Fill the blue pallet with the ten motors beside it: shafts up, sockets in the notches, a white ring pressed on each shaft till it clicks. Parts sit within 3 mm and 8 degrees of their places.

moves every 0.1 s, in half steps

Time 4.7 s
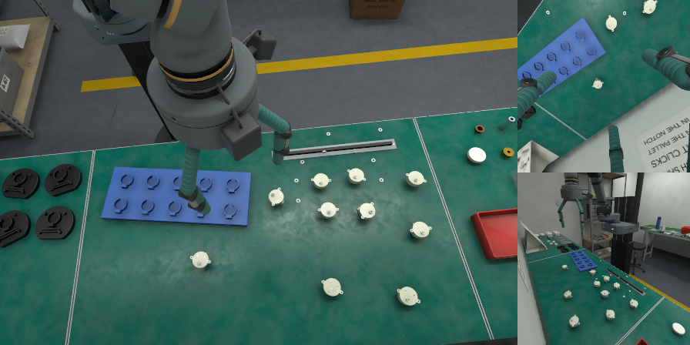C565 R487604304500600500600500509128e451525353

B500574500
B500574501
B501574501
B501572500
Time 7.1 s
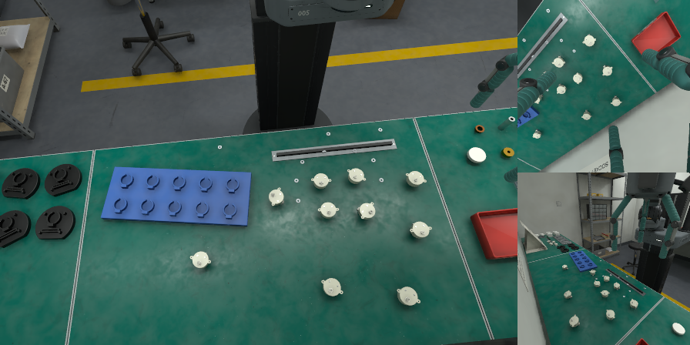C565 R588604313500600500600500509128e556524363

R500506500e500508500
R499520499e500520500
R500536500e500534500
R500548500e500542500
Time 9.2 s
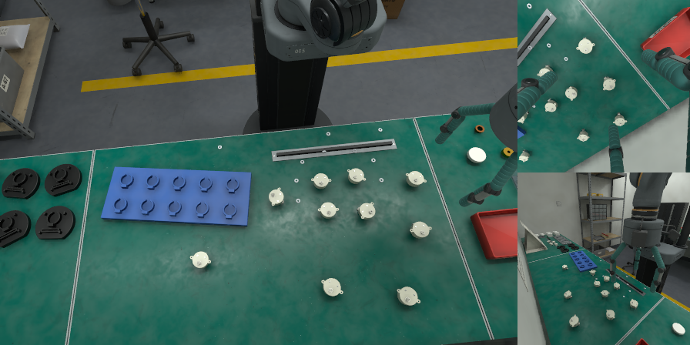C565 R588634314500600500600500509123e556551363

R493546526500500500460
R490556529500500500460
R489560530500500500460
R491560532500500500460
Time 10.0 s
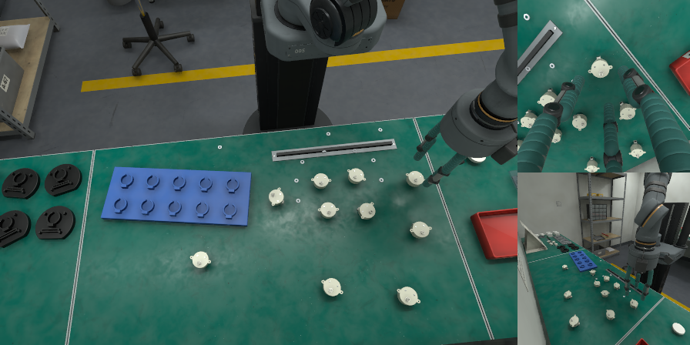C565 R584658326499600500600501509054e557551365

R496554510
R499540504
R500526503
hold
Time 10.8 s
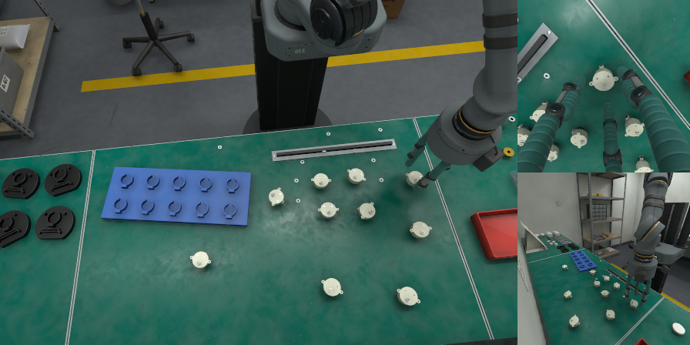C565 R584668328500600500600500509054e559553362

R500500500
R500502500
R500508500
R500516500
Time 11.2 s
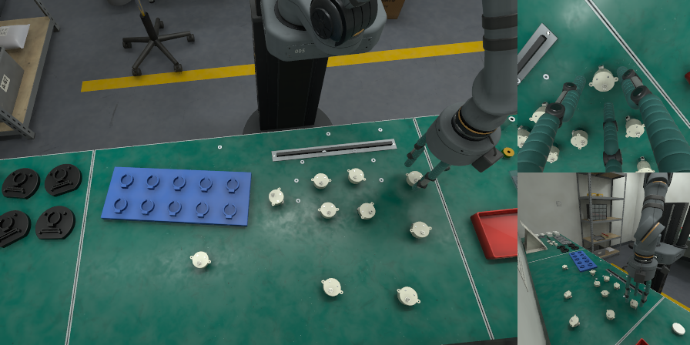C565 R584669328500600500600500508054e559553362

R500524500
R499528501
R499526501
R500520500
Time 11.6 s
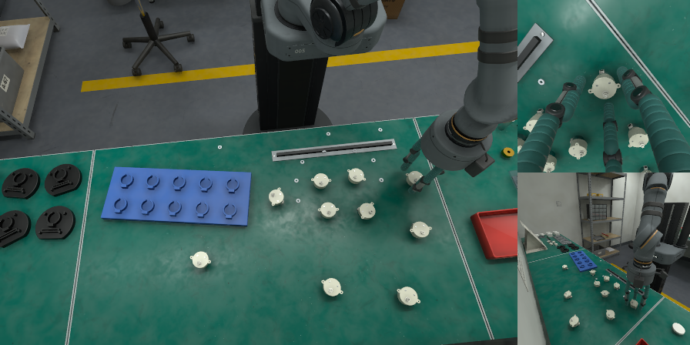C565 R584674328499600500600501508054e561555359

R500510500
hold
hold
R500500500500500500473
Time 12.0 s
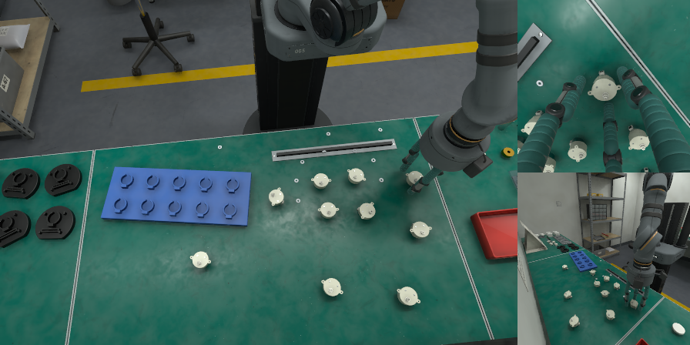C565 R584675328500600500600500508054e562556359

hold
hold
hold
hold
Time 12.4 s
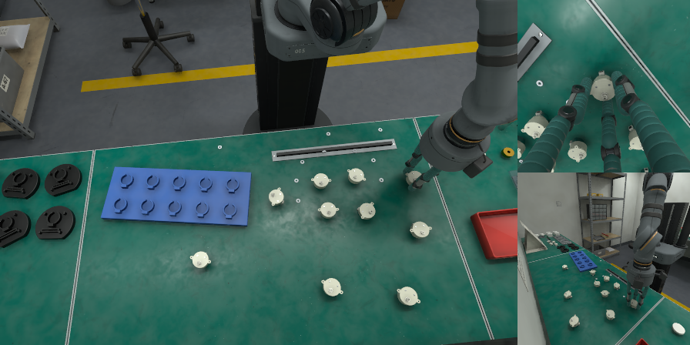C565 R584675328500600500600500508034e562556359

hold
hold
hold
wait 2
R500492500
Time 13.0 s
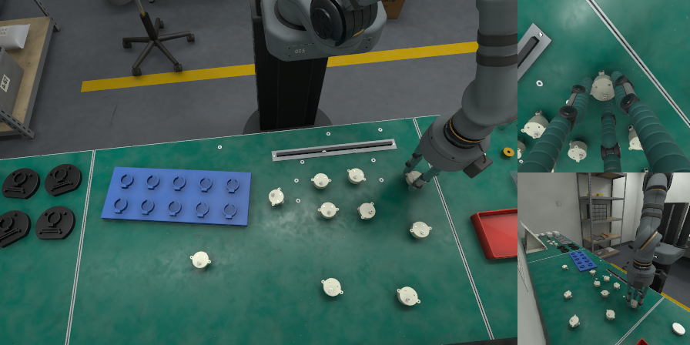C565 R584675328499600500600501508033e562556359

R500480500
R500462500
R496446499
R473442497
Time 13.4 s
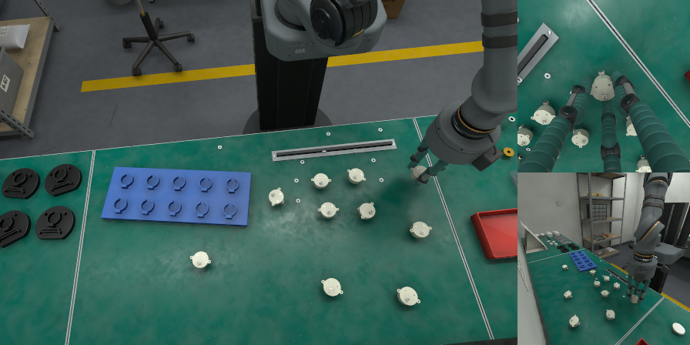C565 R583666328500600500600500509033e559553362

R445448496
R419470492501498499500
R406490489500496500500
R399502491501496501500
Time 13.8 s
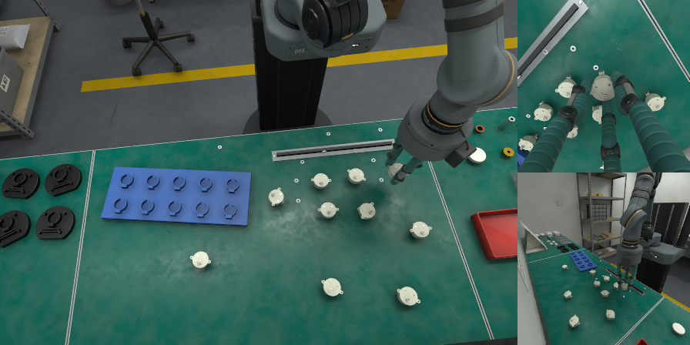C565 R565660326500600500599500510033e546548366

R398502495501494501500
R396500497501494501500
R398498495500494500500
R396498494501494501500
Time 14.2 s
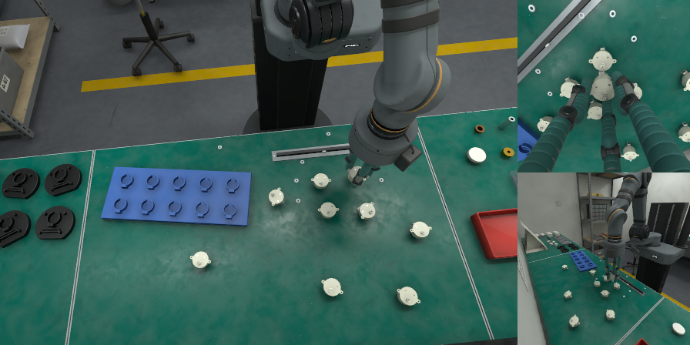C565 R543660325501600500599499515033e533546366

R395500492500492503500
R393500491500492503500
R393500491500494500500
R396498494500494500500
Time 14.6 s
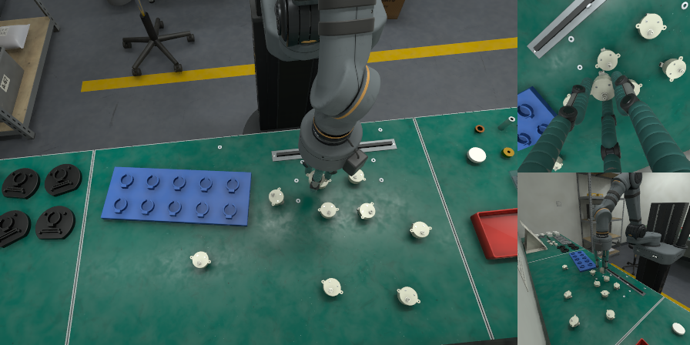C565 R524660323500600500598500520033e520546366

R400498495499492501500
R400498495499492501500
R399498494501492501500
R395500492501492501500
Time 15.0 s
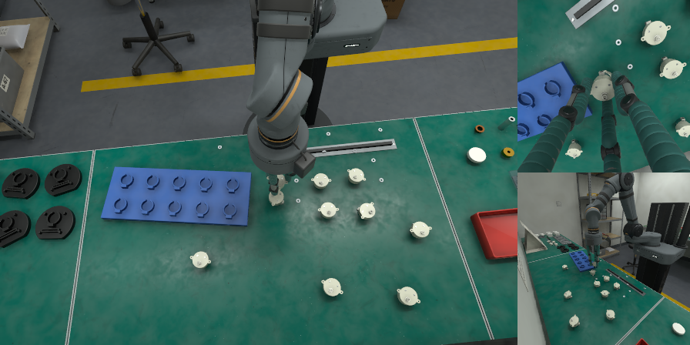C565 R502660322500600500597500526033e507547365

R395504492499492501500
R396502494499492501500
R396498494499492501500
R398498495499492501500
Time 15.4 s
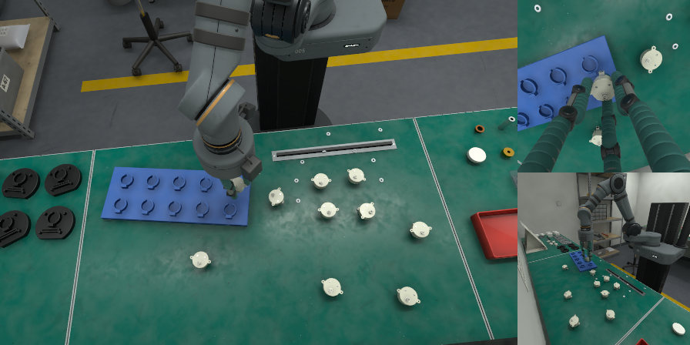C565 R477660320500600500595500533033e494550364

R399498496499492501500
R398498495499492501500
R393500494500494500500
R395502492500494500500
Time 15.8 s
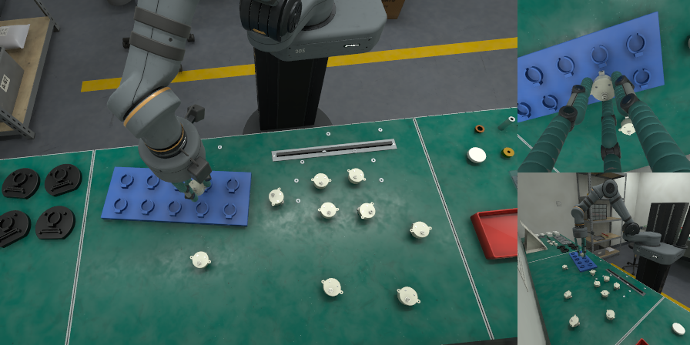C565 R454660319501600501593499538033e481554362

R399500491499494501500
R400498492499494501500
R399500494499494501500
R396502494499494501500
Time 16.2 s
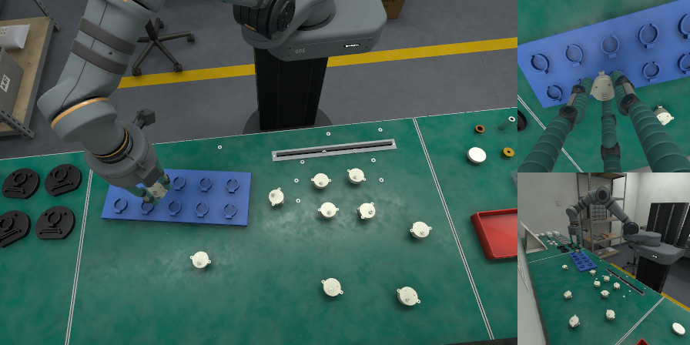C565 R433660317501600501591499542033e467562360

R396502491
R399502491499498501500
R407506490
R432522493
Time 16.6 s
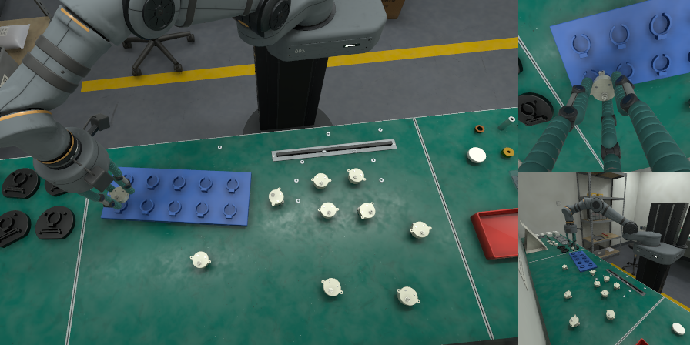C565 R412661316501600501590499544033e453576357

R459536495
R480534496
R493524496
R499512499
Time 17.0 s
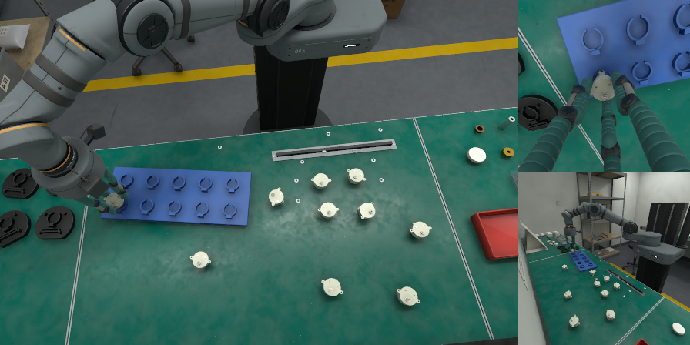C565 R409668315500600500590499544033e449582356

hold
hold
R497500497499496501500
R494504495500492503500
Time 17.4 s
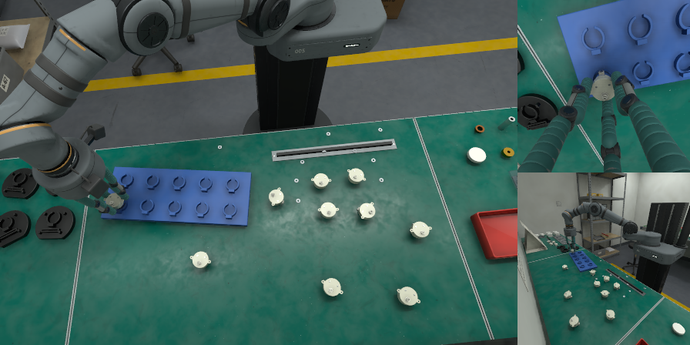C565 R408668315500600500589501545033e449582356

R496504496
R497504497
R499504499
R500508500
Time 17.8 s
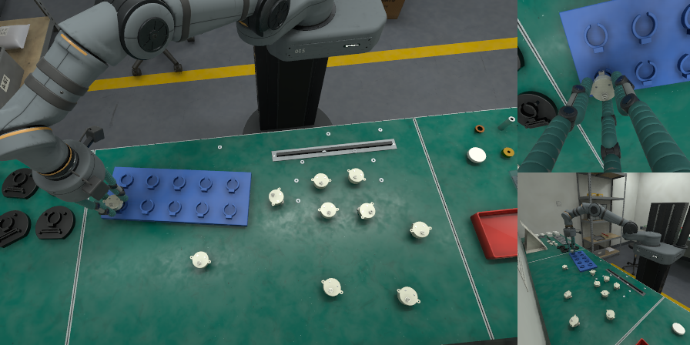C565 R408669314499600500588501547033e449584356

R500510500
R500512500
R500516500
R500518500
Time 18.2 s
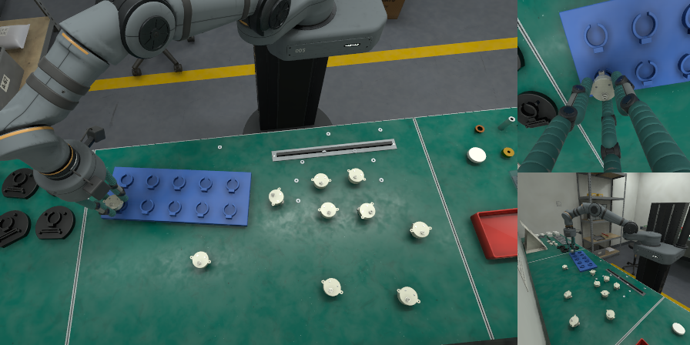C565 R408669314498600500589502546033e449583355

hold
hold
R497512500
R497492500
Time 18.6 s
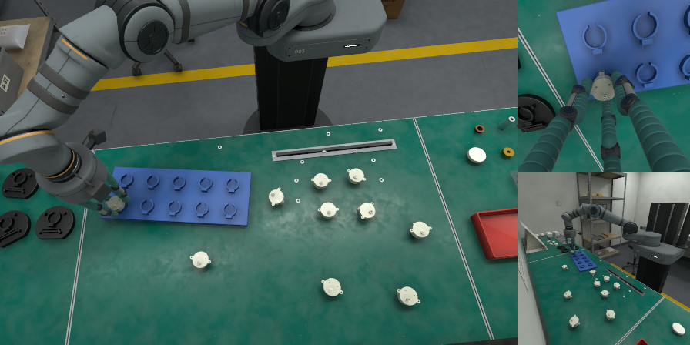C565 R408671314500600500589500547033e448584355

R499486499499500501500
R499488499
R499494499
hold
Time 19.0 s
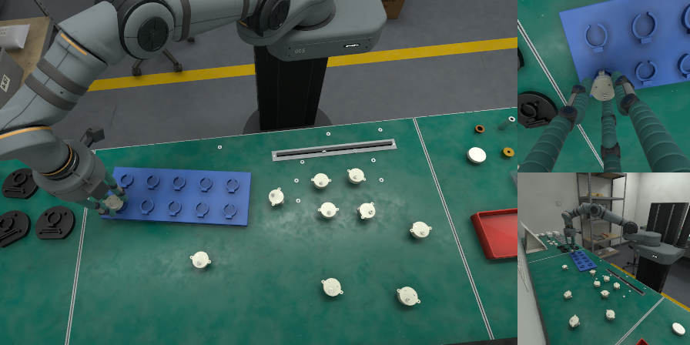C565 R408669314499600500588501547033e449583356

hold
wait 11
R501500501
R503498503
hold
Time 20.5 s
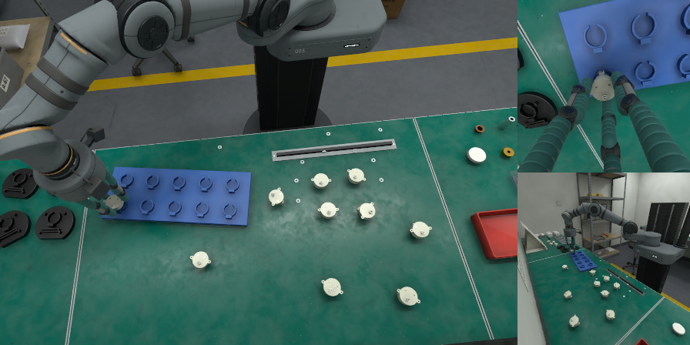C565 R408669314499600500589501547033e449583356

hold
hold
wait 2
R500502500
R500504500
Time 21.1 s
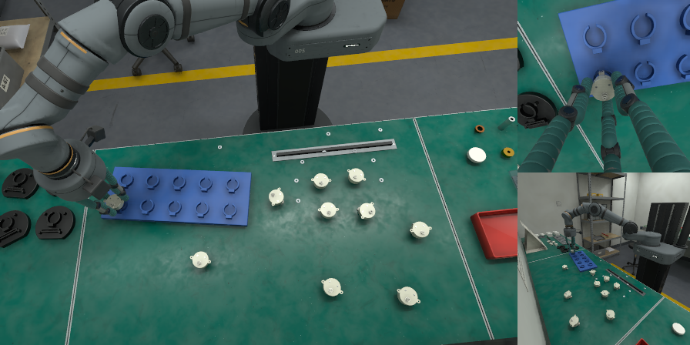C565 R408669315499600500588501547033e449583356

R500504500
R500504500
R500506500
R500508500
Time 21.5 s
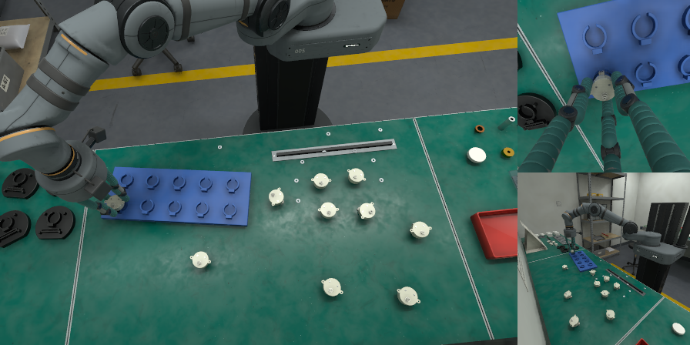C565 R408670314499600500588501547033e449583356

R500506500
R500504500
hold
hold
hold
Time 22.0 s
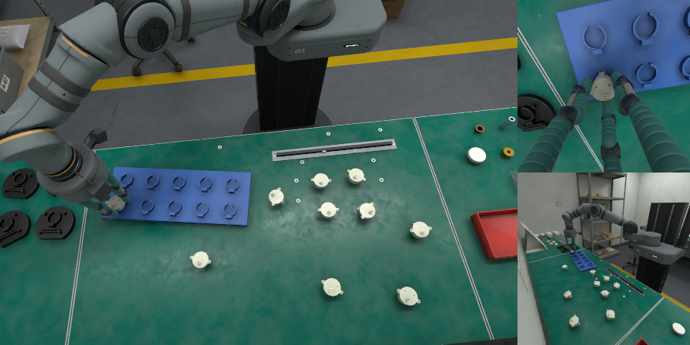C565 R408671314499600500588501547033e449583356

R500500500500500500515
hold
hold
hold
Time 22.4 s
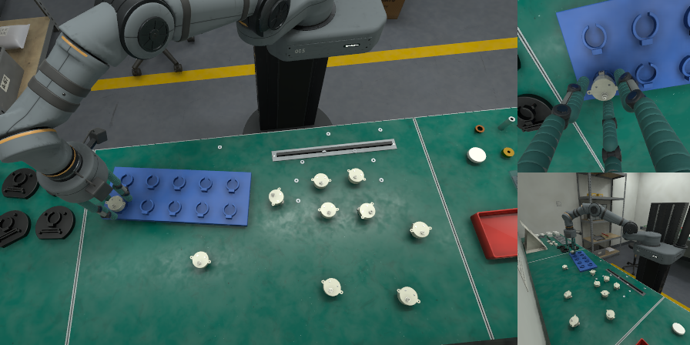C565 R408671314499600500589501547048e449583356

hold
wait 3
R500494500
R500482500
R501464499
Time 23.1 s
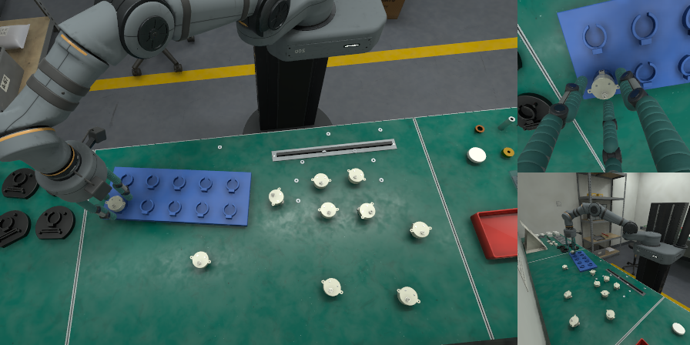C565 R408669314499600500588501547048e449583356

R510450498
R544456496
R577472491
R597486490500498500500
